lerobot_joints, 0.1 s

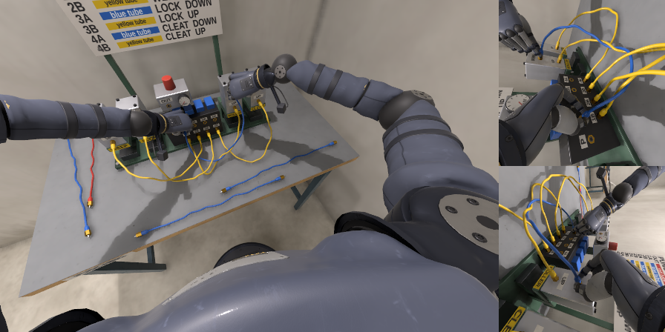R joints 73 47 -75 92 92 -35 -78, 663 -139 205, 74 9 -67, -12 99 0, 1, tips 16 36 124, 16 57 125, 6 45 62, -10 43 56, -22 42 51. L joints 106 24 -139 91 32 -8 36, 640 83 106, 53 10 -84, -19 98 0, 0, tips 12 -36 124, 16 -55 126, 7 -45 63, -10 -43 56, -22 -42 51. Torso joints 755. Base. Camera 117 -21 601, 50 -16 -85, -30 -95 0
{"right_j1.pos": 72.8, "right_j2.pos": 47.4, "right_j3.pos": -75.3, "right_j4.pos": 91.8, "right_j5.pos": 92.5, "right_j6.pos": -35.4, "right_j7.pos": -78.2, "right_grip.pos": 1, "right_thumb_x.pos": 15.9, "right_thumb_y.pos": 35.6, "right_thumb_z.pos": 123.7, "right_index_x.pos": 16.0, "right_index_y.pos": 57.1, "right_index_z.pos": 125.1, "right_middle_x.pos": 6.2, "right_middle_y.pos": 45.3, "right_middle_z.pos": 62.4, "right_ring_x.pos": -10.0, "right_ring_y.pos": 43.4, "right_ring_z.pos": 55.8, "right_little_x.pos": -21.8, "right_little_y.pos": 42.1, "right_little_z.pos": 50.9, "left_j1.pos": 106.3, "left_j2.pos": 24.2, "left_j3.pos": -138.9, "left_j4.pos": 91.0, "left_j5.pos": 32.0, "left_j6.pos": -7.7, "left_j7.pos": 36.4, "left_grip.pos": 0, "left_thumb_x.pos": 12.4, "left_thumb_y.pos": -35.9, "left_thumb_z.pos": 124.2, "left_index_x.pos": 16.0, "left_index_y.pos": -55.3, "left_index_z.pos": 126.0, "left_middle_x.pos": 6.5, "left_middle_y.pos": -44.9, "left_middle_z.pos": 63.1, "left_ring_x.pos": -10.3, "left_ring_y.pos": -43.2, "left_ring_z.pos": 55.8, "left_little_x.pos": -21.7, "left_little_y.pos": -41.6, "left_little_z.pos": 51.0, "t1.pos": 754.6, "forward.pos": 0.0, "left.pos": 0.0, "turn_left.pos": 0.0}

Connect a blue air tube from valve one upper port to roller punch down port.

{"right_j1.pos": 72.7, "right_j2.pos": 46.4, "right_j3.pos": -75.0, "right_j4.pos": 90.0, "right_j5.pos": 93.4, "right_j6.pos": -36.0, "right_j7.pos": -79.5, "right_grip.pos": 0, "right_thumb_x.pos": 18.8, "right_thumb_y.pos": 55.7, "right_thumb_z.pos": 115.7, "right_index_x.pos": 19.9, "right_index_y.pos": 36.2, "right_index_z.pos": 116.2, "right_middle_x.pos": 6.1, "right_middle_y.pos": 45.4, "right_middle_z.pos": 62.5, "right_ring_x.pos": -10.1, "right_ring_y.pos": 43.7, "right_ring_z.pos": 55.6, "right_little_x.pos": -21.4, "right_little_y.pos": 42.1, "right_little_z.pos": 51.1, "left_j1.pos": 106.2, "left_j2.pos": 23.2, "left_j3.pos": -139.8, "left_j4.pos": 89.0, "left_j5.pos": 32.7, "left_j6.pos": -6.1, "left_j7.pos": 36.5, "left_grip.pos": 0, "left_thumb_x.pos": 19.5, "left_thumb_y.pos": -70.8, "left_thumb_z.pos": 107.3, "left_index_x.pos": 23.9, "left_index_y.pos": -20.4, "left_index_z.pos": 106.1, "left_middle_x.pos": 6.5, "left_middle_y.pos": -44.6, "left_middle_z.pos": 63.7, "left_ring_x.pos": -10.5, "left_ring_y.pos": -43.5, "left_ring_z.pos": 55.4, "left_little_x.pos": -21.2, "left_little_y.pos": -41.6, "left_little_z.pos": 51.0, "t1.pos": 754.6, "forward.pos": -0.2, "left.pos": 0.0, "turn_left.pos": 0.0}
